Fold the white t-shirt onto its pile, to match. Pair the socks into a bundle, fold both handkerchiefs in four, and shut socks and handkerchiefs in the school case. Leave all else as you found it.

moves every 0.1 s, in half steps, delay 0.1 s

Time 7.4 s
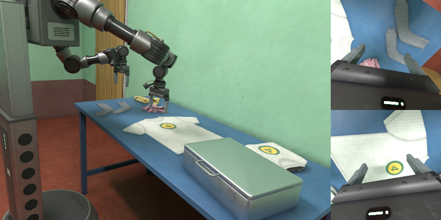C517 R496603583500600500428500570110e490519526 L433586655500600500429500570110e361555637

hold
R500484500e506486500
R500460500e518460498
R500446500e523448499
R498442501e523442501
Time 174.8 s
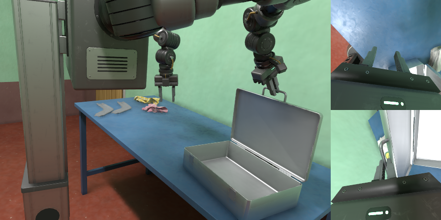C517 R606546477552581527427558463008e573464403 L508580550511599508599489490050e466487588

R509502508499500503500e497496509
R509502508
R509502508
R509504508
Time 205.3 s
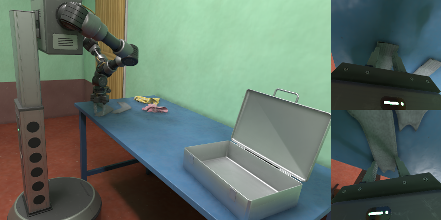C517 R402633639500600500596500473037e451533618 L390633695500600500578500563036e360528737

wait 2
R499502498 L500502500
R499504498 L500504500
R500504500 L500506500
R500504500500500500495 L499506498500500500495
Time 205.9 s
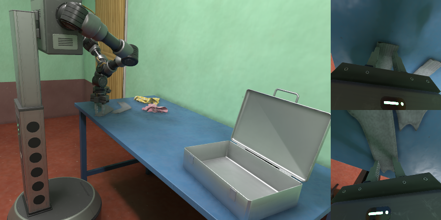C517 R402634639500600500596500473036e450534617 L390634696500600500578500563036e360529736

R500504500 L499504498
R500504500 L500504500
R500504500
R500504500500500500495 L500504500500500500495
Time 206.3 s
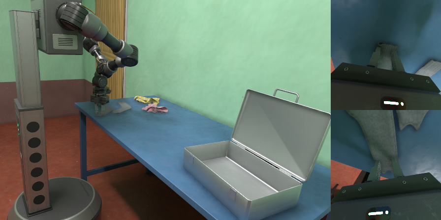C517 R402635639500600500596500473031e450534617 L390635695500600500578500563031e360529736

R500504500
hold
hold
R500504500500500500496 L500504500500500500496
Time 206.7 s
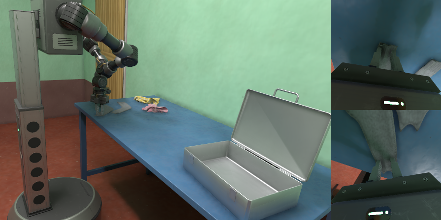C517 R402635639500600500596500473026e450534617 L390635695500600500578500563026e360529736

hold
hold
hold
R500504500500500500495 L501504502500500500495
hold
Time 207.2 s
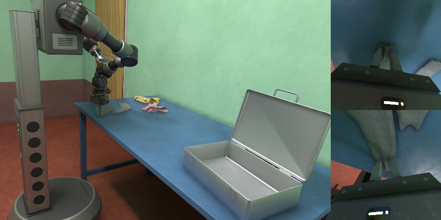C517 R402635639501600501596500473018e450534617 L390635695500600500578500563017e360529736

hold
hold
R500502500498502501495 L500504500500500500495
hold
R500504500501500502500
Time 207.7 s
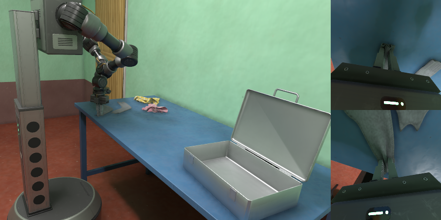C517 R402635639501600500596500472013e450534617 L390635695500600500578500563013e360529736

hold
R500504500500500500497 L500504500500500500497
R500504500500500500497 L499504503500500500497
R500504500500500500497 L499504503500500500497
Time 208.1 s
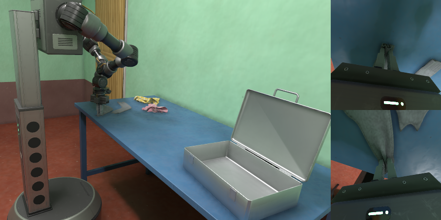C517 R402635639500600500596500472010e450534617 L390635695500600500578500563010e360530736

hold
hold
hold
R502504499500500500495 L500506500
hold
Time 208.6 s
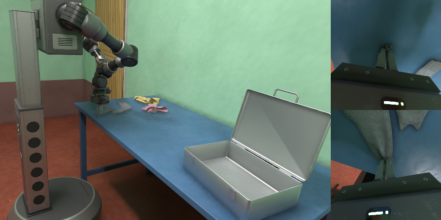C517 R402635639500600501596500473003e450534617 L390635695500600500578500563005e360530736

L500504500
hold
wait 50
R502488499 L501490502
R504474499 L503476501
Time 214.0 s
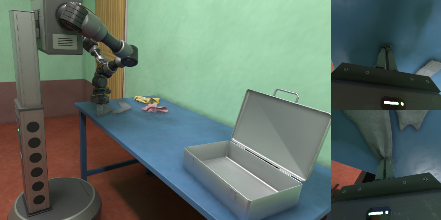C517 R402635639500600501596500473003e450534617 L390635695500600500578500563005e360530736

R506468500 L505468503500500500495
R506466500498500501500 L504466501
R506466500 L507466502
R511468501 L509468503501502502500
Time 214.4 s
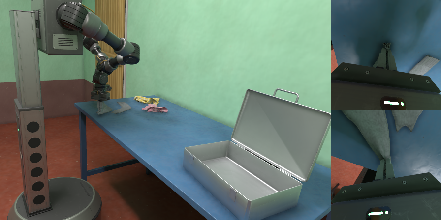C517 R403629639500600500596500472003e453530618 L391629696500600500578500563003e360526738

R511472503500502500500 L511470503
R512472504 L514472504
R514472504 L514472504
R514472504497500499500 L512472504500502500500
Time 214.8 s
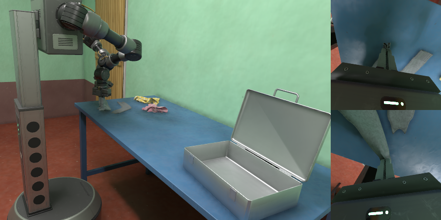C517 R405622640500600500596500471003e455525618 L393622696499600500578500562003e362522739

R515474506497502499500 L514474504
R515476506500502500500 L517476507
R519474506500502500500 L521474508500502500500
R521474508500502500500 L526474508
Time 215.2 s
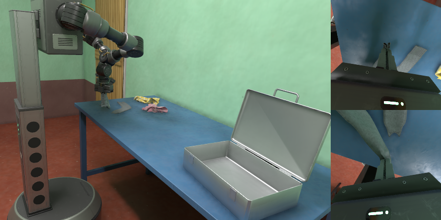C517 R409616641500600500596500471003e459519618 L397616698500600500579501561003e364517739

R527474510500504500500 L532474513500502500500e520472498
R529474511 L537474515500504500500
R532476513500504500500 L541476516
R532480515500504500500 L544478519500504500500
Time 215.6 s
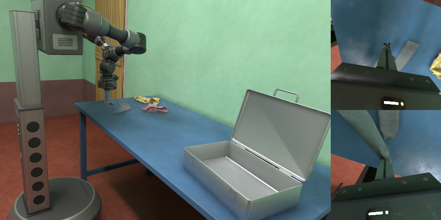C517 R414611643500600500595500469003e461515617 L403611700500600500580500560003e367512739

R535486516500504500500 L546484519502504499500
R535490516500504500500 L545490517502504499500
R532494515500504500500 L543496515500504500500
R532498515500504500500 L541498516500504500500
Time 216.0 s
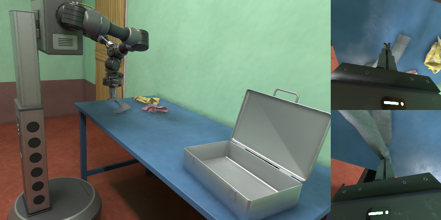C517 R421607646500600499594500466003e465511615 L412608704499600500582500558003e372509737

R532500515500504500500 L540498518502504499500
R532500515502504499500 L540500518501504497500
R532500515502504499500 L541500516499504498500
R534500514500504500500 L541500516500504500500
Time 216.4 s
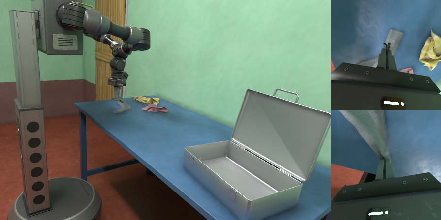C517 R428607650500600500593500463003e467510613 L421607708500600501583500555003e376508734

R534500514500504500500e504488499 L541500516500504500500
R535500516500504500500 L539500517500504500500
R533500518500504500500 L540500518502504499500
R533498517500504500500 L542500518502504499500
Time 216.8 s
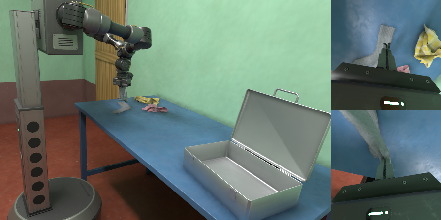C517 R435607653500600500592500461003e468508612 L430607711500600500585500553003e381508730

R535498516500504500500 L544498517500506500500
R537500517500504500500 L544498517
R537500517502504499500 L542500518502504499500
R535500516502504499500 L539500517502504499500
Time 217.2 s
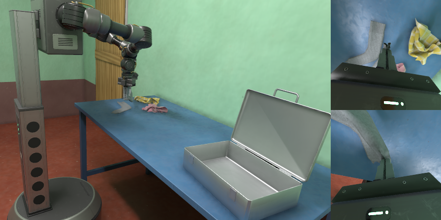C517 R443607657500600499591500458003e469507611 L439607715499600500587501550003e387508724

R520500510500504500500 L525500511
L509500503
L500500500
hold
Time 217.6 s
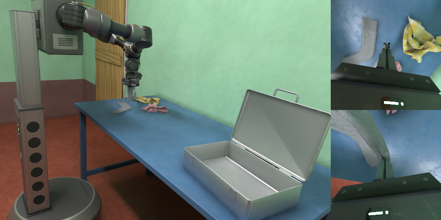C517 R447607659500600500590500456003e469507611 L445607717500600501587500549003e391508719

hold
hold
hold
hold
